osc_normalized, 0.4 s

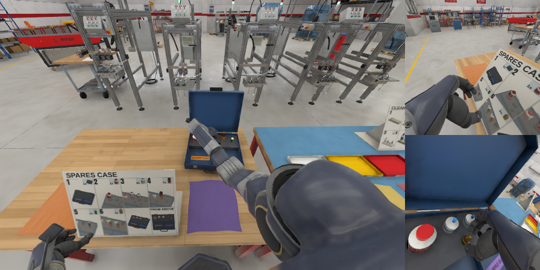R 633 -431 72, 6 -9 -99, 15 -98 10, 26, tips 15 26 124, 24 67 125, 6 67 125, -10 40 65, -22 40 58. L 381 216 208, 47 -33 -82, -57 -82 0, 39, tips 15 -20 124, 24 -74 126, 6 -74 125, -10 -40 66, -22 -39 59. Base. Head -32 42. Camera 104 -45 704, 63 -39 -67, -53 -85 0

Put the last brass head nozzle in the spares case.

[-0.048, 0.012, 0.110, 0.000, 0.000, 0.000, 0.46, 0.000, 0.000, 0.000, 0.000, 0.006, 0.000, 0.000, 0.000, 0.000, 0.000, 0.000, 0.000, 0.004, -0.004, 0.007, 0.000, 0.000, 0.000, 0.000, 0.000, 0.000, 0.19, 0.000, 0.000, 0.000, 0.000, 0.000, 0.000, 0.000, 0.000, 0.000, 0.000, 0.000, 0.000, 0.000, 0.000, 0.000, 0.000, 0.000, 0.000, 0.000, 0.000]
